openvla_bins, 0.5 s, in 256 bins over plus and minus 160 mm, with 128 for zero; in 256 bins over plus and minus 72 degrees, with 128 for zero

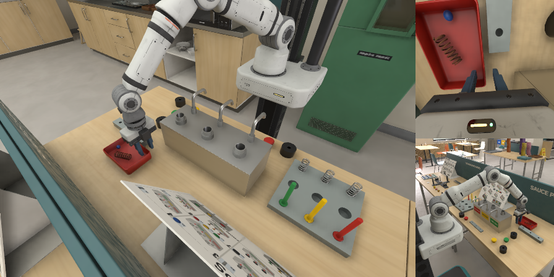R -238 40 714, 2 71 70, 63 -55 54, 36. Base. Camera 556, -2 -72 -70

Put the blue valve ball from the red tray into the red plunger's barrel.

124 112 114 128 128 128 84 128 128 128
